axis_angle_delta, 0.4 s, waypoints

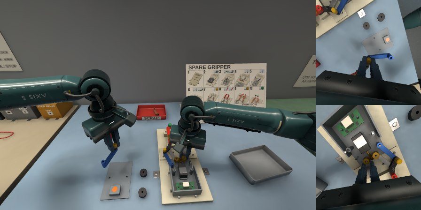R 411 -120 28, 0 -1 -100, 32 95 -1, 11. L 400 121 112, 0 -1 -100, -76 65 0, 12. Base. Camera 117 -5 443, 84 -5 -54, -6 -100 0

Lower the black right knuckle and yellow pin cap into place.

right position: 0.0 0.0 -0.2; rotation: 0.75 0.67 0.00 0.7; gripper: 2.6
left position: 0.1 0.0 0.0; gripper: 0.0
